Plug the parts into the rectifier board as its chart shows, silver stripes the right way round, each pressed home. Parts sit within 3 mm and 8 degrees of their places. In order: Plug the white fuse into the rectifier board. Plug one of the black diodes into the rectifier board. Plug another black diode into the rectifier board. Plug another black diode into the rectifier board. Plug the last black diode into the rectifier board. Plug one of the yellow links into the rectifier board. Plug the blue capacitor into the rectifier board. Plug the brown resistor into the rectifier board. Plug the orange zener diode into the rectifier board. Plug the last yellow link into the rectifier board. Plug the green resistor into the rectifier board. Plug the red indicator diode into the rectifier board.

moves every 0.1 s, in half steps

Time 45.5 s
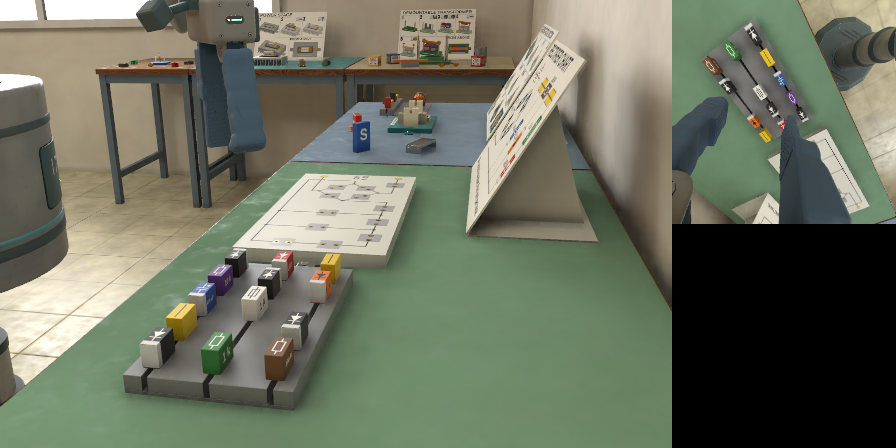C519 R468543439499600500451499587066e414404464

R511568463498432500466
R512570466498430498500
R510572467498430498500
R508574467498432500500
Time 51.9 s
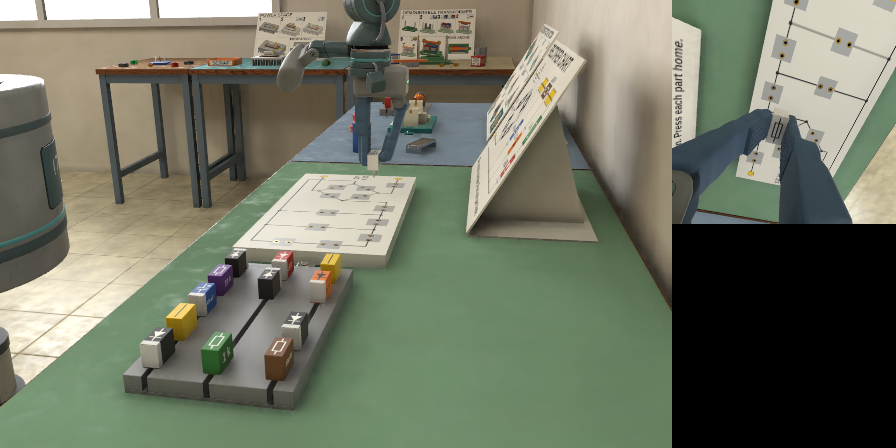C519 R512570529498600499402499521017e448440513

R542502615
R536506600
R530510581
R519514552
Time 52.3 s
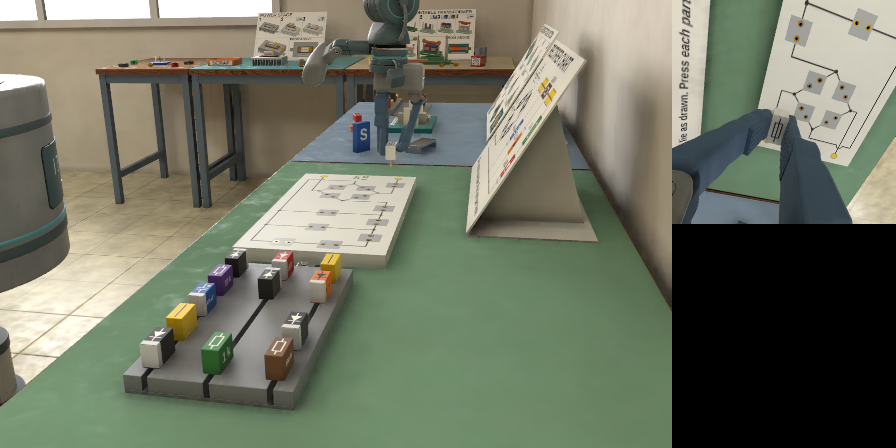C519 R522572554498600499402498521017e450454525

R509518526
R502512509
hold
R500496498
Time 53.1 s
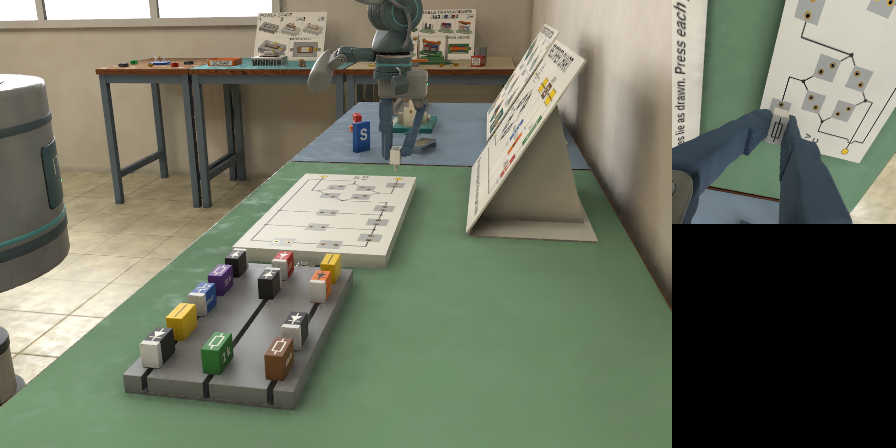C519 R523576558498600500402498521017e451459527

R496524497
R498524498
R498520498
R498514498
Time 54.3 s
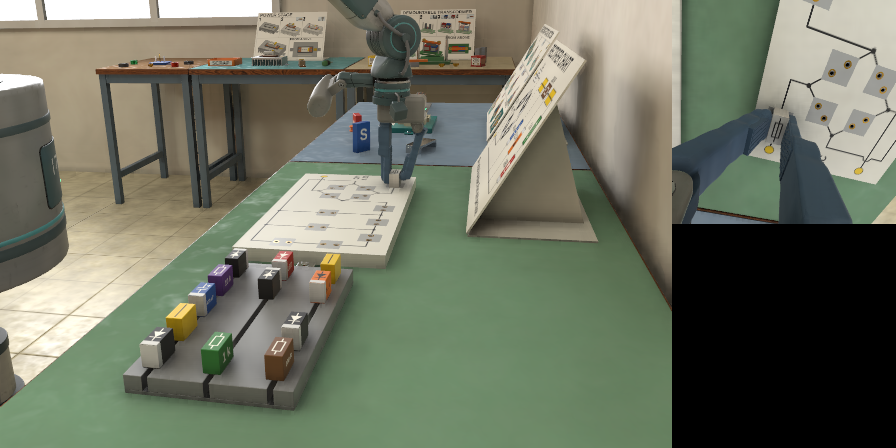C519 R523586557499600500402499521017e452466527

R496510499
R496504501
R496500501
R496498501
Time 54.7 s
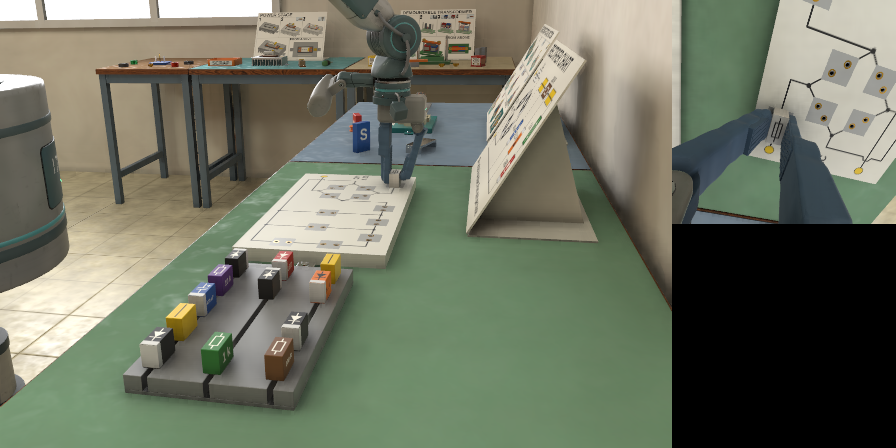C519 R523586557499600500402499521017e452466527

hold
hold
R496498501502500500514
R496498501502500500509
hold
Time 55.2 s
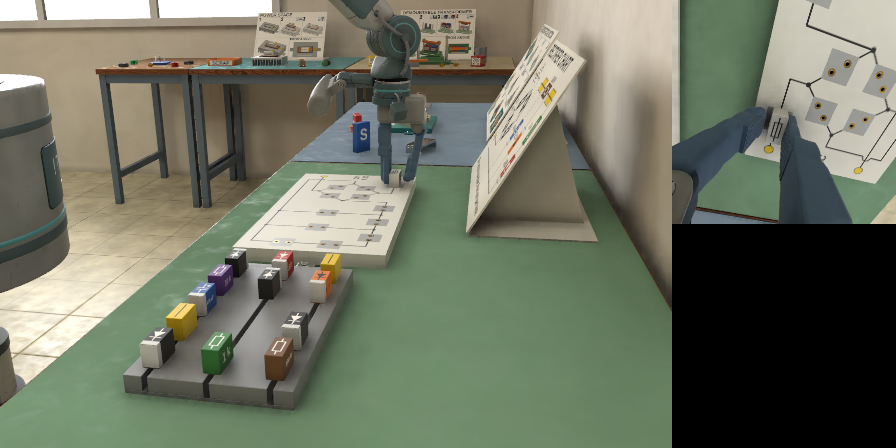C519 R523586558499600500402498521026e452466527

R498496500500500500500
hold
R494494499
R492490501
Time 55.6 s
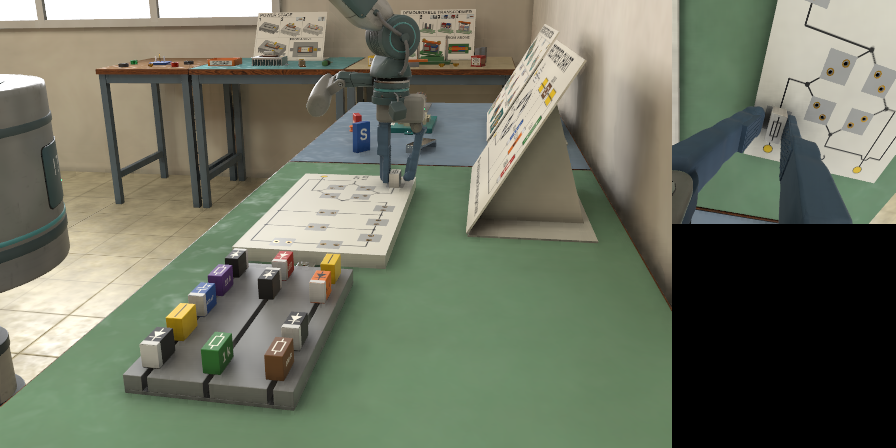C519 R522586558498600500402499521026e452465527

R494478499
R496468497
R498458498
R497454493500500500506
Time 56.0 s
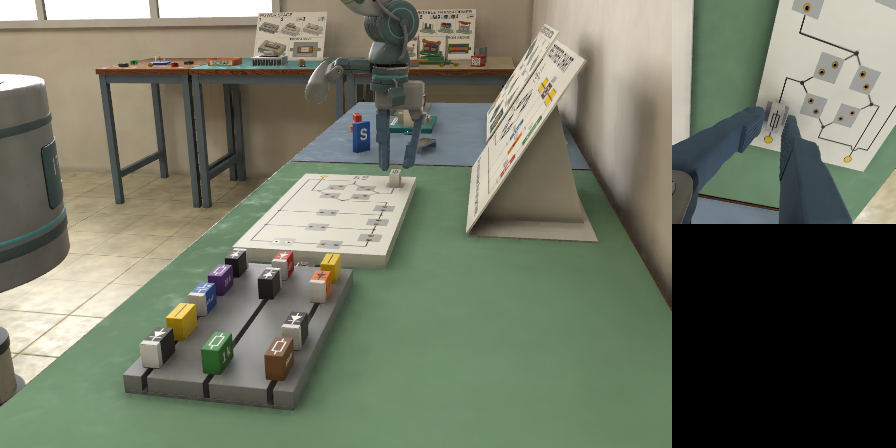C519 R522579558499600500402499521026e451460527

R490456478
R478464453
R465476422
R458486399
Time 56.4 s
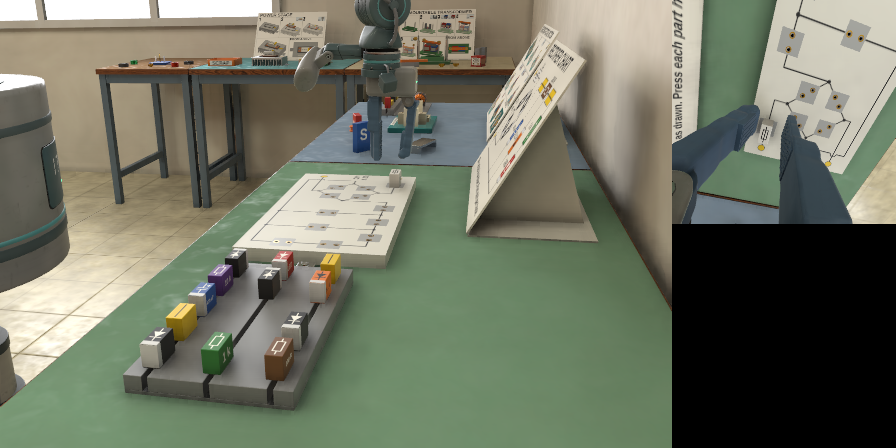C519 R517573545499600500402499521032e449448521

R456492386
R457494382
R455498382
R452500383498500500500
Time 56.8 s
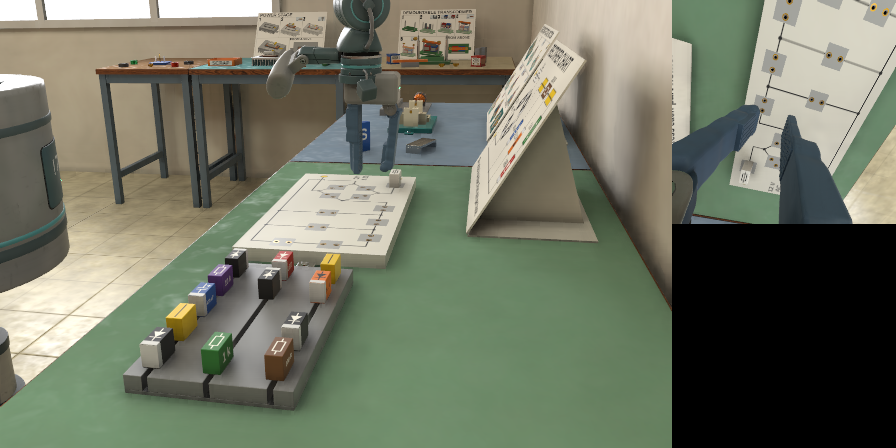C519 R508572523499600501402499521032e447436508

R450496383
R448494383
R448494383
R450496383
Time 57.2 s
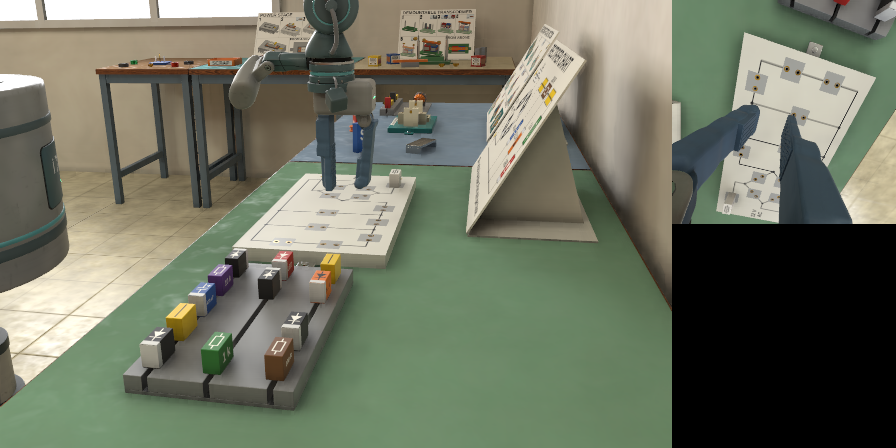C519 R496572494500600501402500520032e444428493

R451498381
R451498379
R451498381498500500500
R450498383
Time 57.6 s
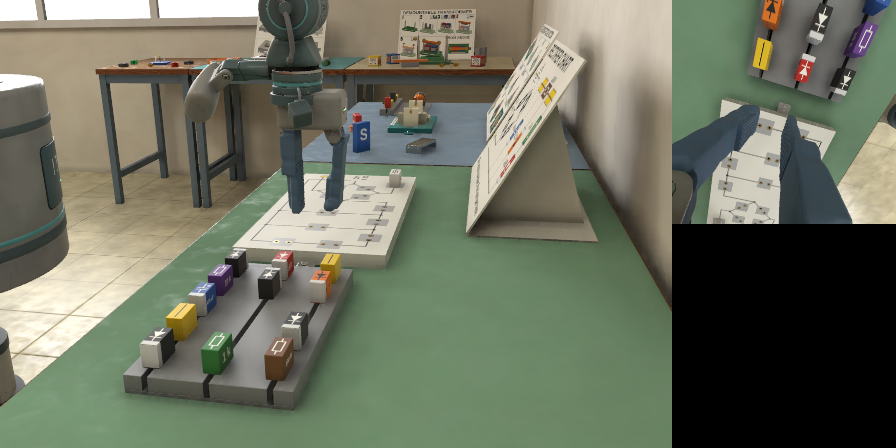C519 R486572467500600501402500520032e440424477

R452500383
R456502388
R461508401
R466512420
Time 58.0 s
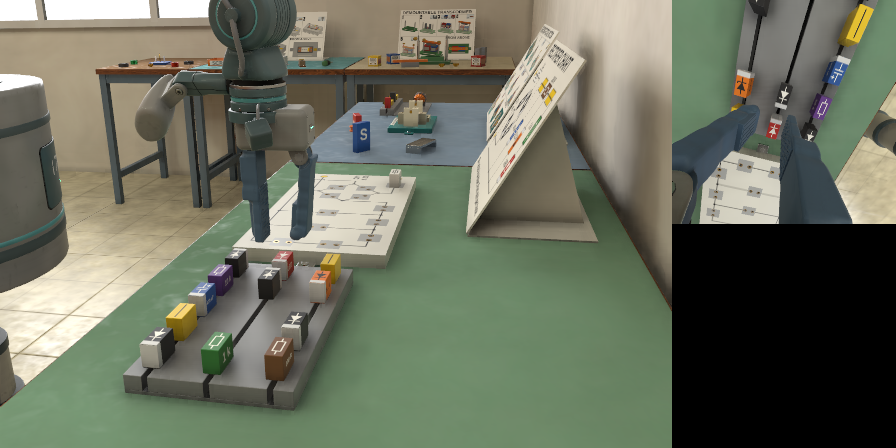C519 R477573444500600501402500520032e436424461

R478520451
R490520476
R498512491
R498502498498500500500
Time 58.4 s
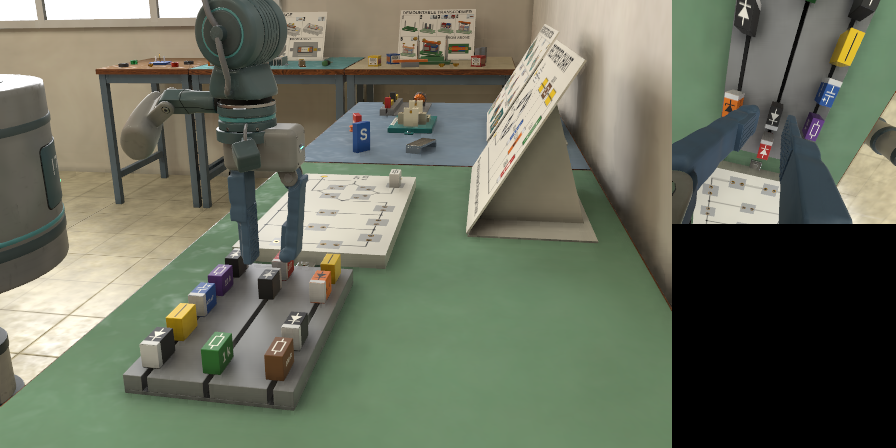C519 R475577439500600500402500520032e436427456

hold
hold
R499508504
R503522507
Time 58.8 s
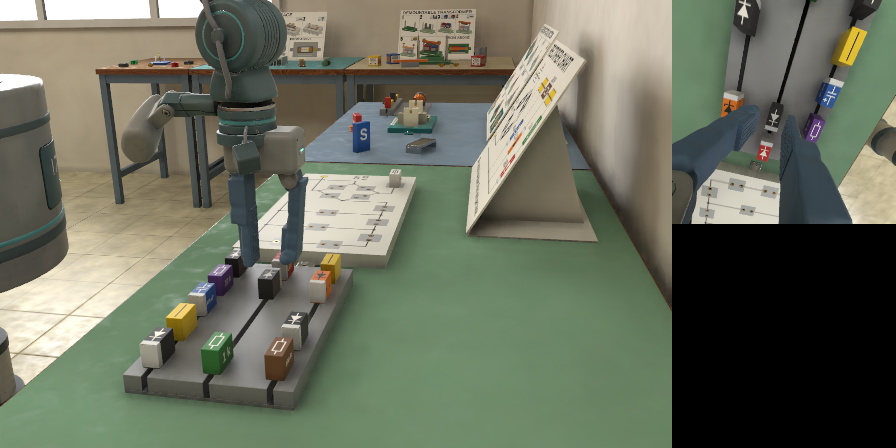C519 R475578439500600500402500520032e437427456

R503528505
R502528500
R502524500
R502520500
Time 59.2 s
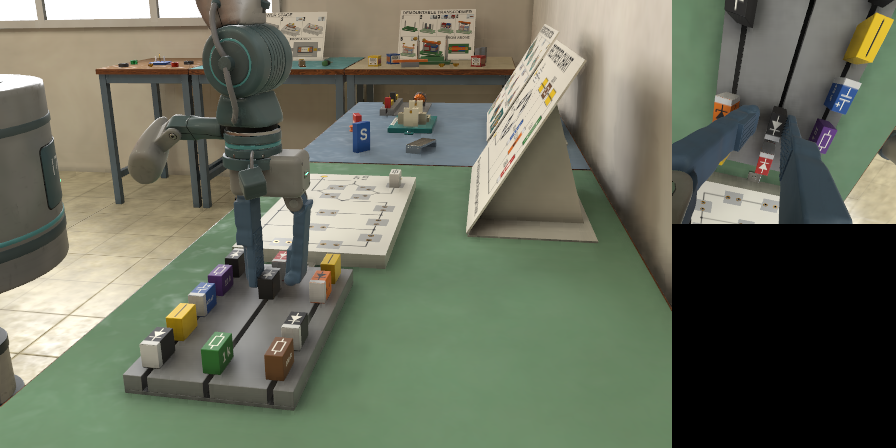C519 R476585440500600500402500520032e440433455

R502512500
R500506500
R500500500
hold
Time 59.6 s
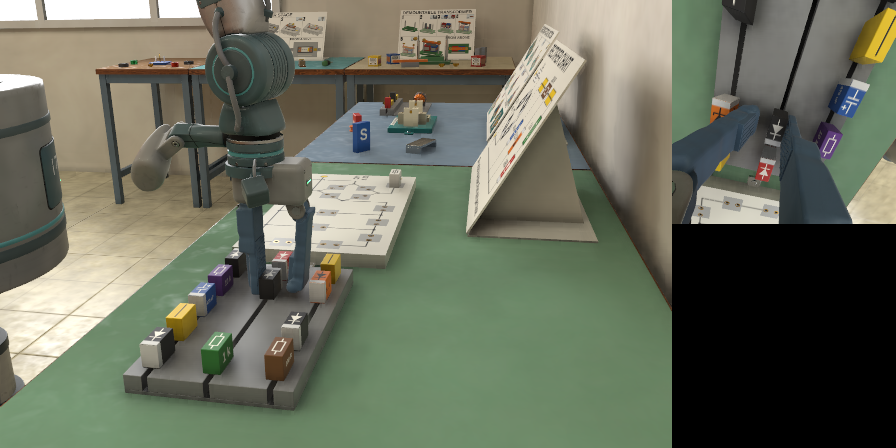C519 R476587440500600500402500520032e441435454

R500496500500500500468
hold
hold
hold
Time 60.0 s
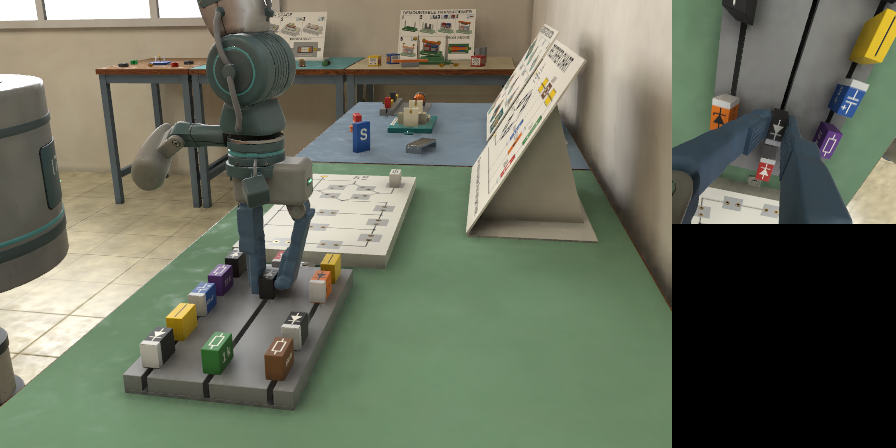C519 R477587440499600500402499520017e441435454

hold
hold
R500490502
R498482502
R498472502
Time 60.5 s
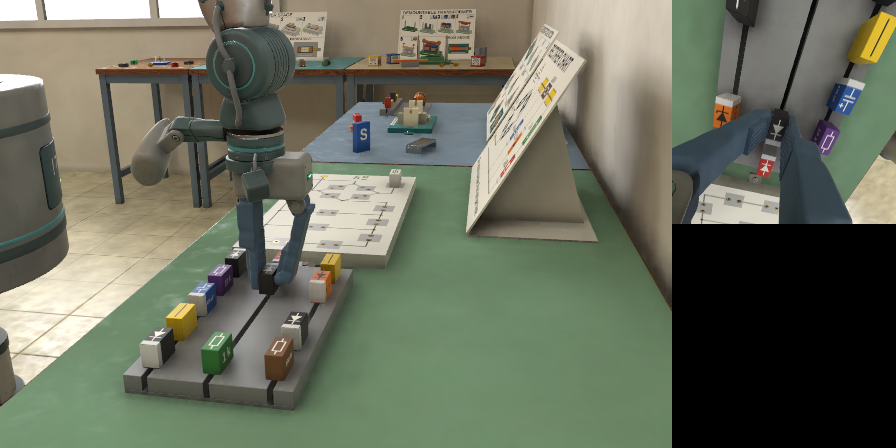C519 R477584440500600500402500520017e441434455

R498466502
R498458502
R499454506
R502454521
